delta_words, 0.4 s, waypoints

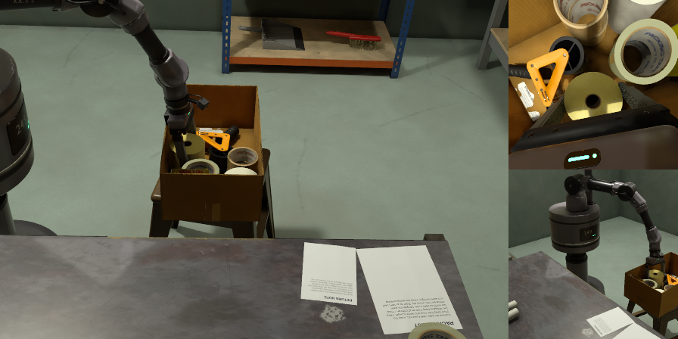R -131 1166 1503, 17 99 -3, -14 0 -99, 110. Camera 1697, 3 63 77, 100 -5 0

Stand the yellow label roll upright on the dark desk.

R down 4 near 1 tipaway 0
